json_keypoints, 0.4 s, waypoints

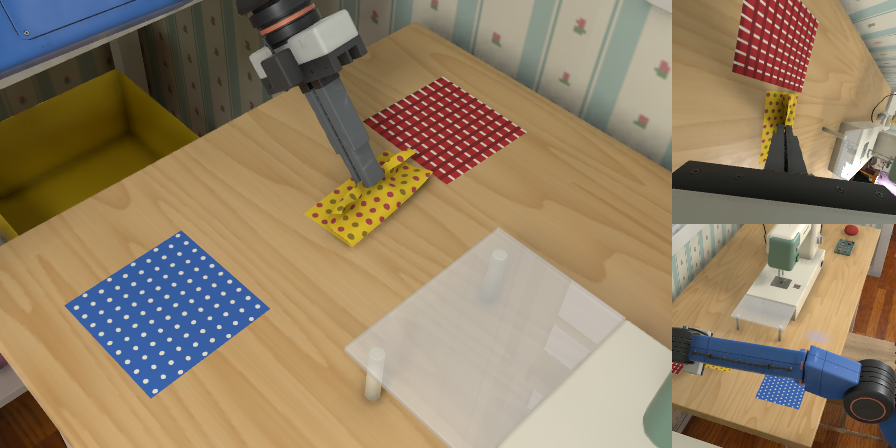R 155 -993 28, -64 -5 -76, -76 -5 64, 2. Camera -257 -545 615, 48 -47 -74, -68 -73 2
{"arm": {"points": [232.4, -986.4, 119.3, 163.6, -992.0, 20.5, 147.0, -993.2, 34.5]}}

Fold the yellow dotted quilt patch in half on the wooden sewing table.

{"arm": {"points": [231.7, -986.1, 119.4, 170.1, -991.6, 14.6, 139.7, -993.6, 40.1]}}
